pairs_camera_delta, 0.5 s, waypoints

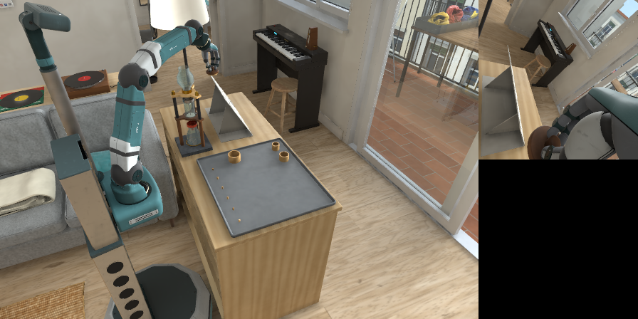R -128 -424 1537, 5 78 63, 50 -56 66, 10, tips 15 34 124, 21 59 125, 4 59 125. Base. Camera 1094, -4 -79 -62

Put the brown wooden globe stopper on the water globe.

position x=-106 y=-49 z=+25 rotation rx=-0.3 ry=-8.4 rz=-6.7 grip=-10 thumb thumb_x=+2 thumb_y=+10 thumb_z=-4 index index_x=-1 index_y=-7 index_z=-2 middle middle_x=+0 middle_y=-4 middle_z=-2 | base forward=+0 left=+0 turn_left=+0.0
